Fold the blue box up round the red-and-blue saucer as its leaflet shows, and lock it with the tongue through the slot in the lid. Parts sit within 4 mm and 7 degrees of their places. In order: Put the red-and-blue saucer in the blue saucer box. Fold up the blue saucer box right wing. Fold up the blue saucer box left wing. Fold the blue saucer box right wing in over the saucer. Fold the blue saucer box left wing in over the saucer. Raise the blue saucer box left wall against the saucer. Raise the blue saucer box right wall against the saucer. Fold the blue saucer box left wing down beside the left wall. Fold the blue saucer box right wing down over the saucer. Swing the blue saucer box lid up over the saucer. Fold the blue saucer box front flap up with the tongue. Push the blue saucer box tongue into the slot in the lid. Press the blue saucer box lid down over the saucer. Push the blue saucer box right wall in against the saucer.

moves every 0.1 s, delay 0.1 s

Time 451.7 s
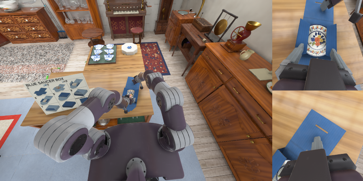C556 R491699404470586542581500558000e522603330 L479692352517575564597499474094e459585291

R521505490 L502501497504508499500
R515505492 L501502497502505500500
hold
hold
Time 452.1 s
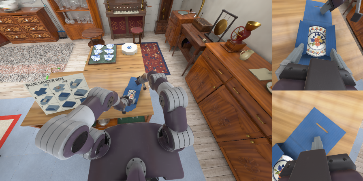C556 R498699402470586542581500558000e525602328 L479692351524571566594499465094e458586292

hold
R508505495 L500501499500502500500
R514505492 L500501499501504500500
R521505488 L501501499502506500500
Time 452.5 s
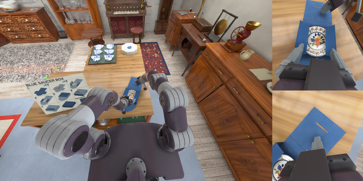C556 R499699401470586542581500558000e527602327 L479692351526571565593499464094e457586292

R526505485 L502501499502508500500
R528505482 L502501499502509500500
R527505482 L502501499502509499500
R517505487 L502501499501506500500
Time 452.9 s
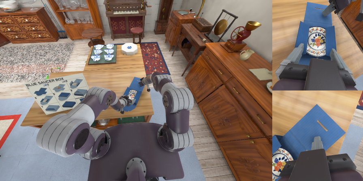C556 R508699396470586542581500558000e532600323 L480692351534569564588500453094e454587294

R508505493
hold
R502505496 L500501499
R503505496
